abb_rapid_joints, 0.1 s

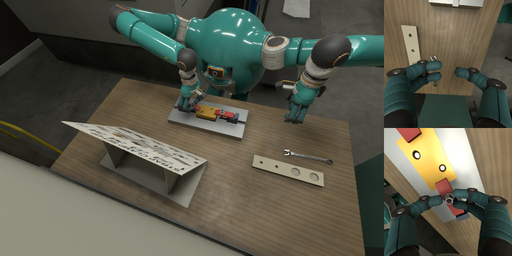R joints 144 46 -94 111 117 -75 104, 394 5 72, 0 0 -100, 97 -26 0, 17, tips 0 -17 129, 12 16 130, -12 16 130. L joints 112 115 -55 124 -58 105 -126, 338 369 161, 0 0 -100, -98 -20 0, 22, tips 0 20 130, 12 -18 130, -12 -19 130. Torso joints 378. Base. Camera 793 299 660, -42 -34 -84, -51 86 -9
T_ROB_R: MoveAbsJ [144.5,46.1,-93.8,110.8,117.3,-75.3,103.6], vmax, fine, tool0;
T_ROB_R: g_MoveTo 16.6;
T_ROB_R: Set_thumb [0.0,-17.4,129.3];
T_ROB_R: Set_index [11.5,16.4,130.2];
T_ROB_R: Set_middle [-11.5,16.2,130.4];
T_ROB_L: MoveAbsJ [112.1,115.4,-54.8,123.9,-58.4,105.1,-126.0], vmax, fine, tool0;
T_ROB_L: g_MoveTo 21.8;
T_ROB_L: Set_thumb [0.0,20.3,129.6];
T_ROB_L: Set_index [11.5,-18.2,130.1];
T_ROB_L: Set_middle [-11.5,-18.9,130.2];
Set_torso [377.5];
Set_base [0.0,0.0,0.0];

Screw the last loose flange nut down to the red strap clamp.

T_ROB_R: MoveAbsJ [140.5,46.3,-88.9,110.9,114.8,-79.0,76.2], vmax, fine, tool0;
T_ROB_R: g_MoveTo 16.4;
T_ROB_R: Set_thumb [0.0,-17.3,129.3];
T_ROB_R: Set_index [11.5,16.5,130.2];
T_ROB_R: Set_middle [-11.5,16.3,130.3];
T_ROB_L: MoveAbsJ [112.1,115.4,-54.8,123.9,-58.4,105.1,-125.9], vmax, fine, tool0;
T_ROB_L: g_MoveTo 22.0;
T_ROB_L: Set_thumb [0.0,20.2,129.3];
T_ROB_L: Set_index [11.5,-18.2,130.3];
T_ROB_L: Set_middle [-11.5,-19.0,130.1];
Set_base [0.0,0.1,0.0];
